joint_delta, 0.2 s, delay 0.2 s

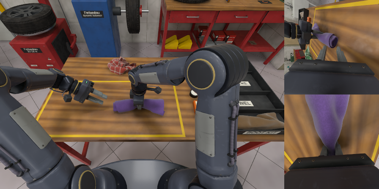R joints -37 45 -8 94 -14 52 134, 439 15 16, 0 0 -100, -100 7 0, 18. L joints 13 29 -10 98 34 73 153, 436 200 74, -5 -79 -61, -21 61 -77, 34. Torso joints 430. Base. Head 0 52. Camera 48 1 616, 61 0 -79, 0 -100 0

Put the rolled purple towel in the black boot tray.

R500500500501499498500492 L500501500497498502497504 B500500500
